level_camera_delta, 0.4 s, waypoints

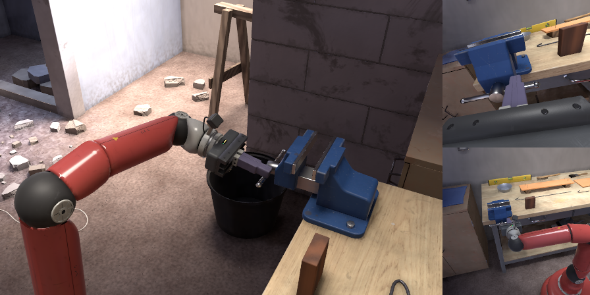R 99 575 755, 87 20 -45, -46 1 -89, 0. Camera 1518, 0 56 83, 100 -1 0

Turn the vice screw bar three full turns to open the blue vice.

R517560540499502501500
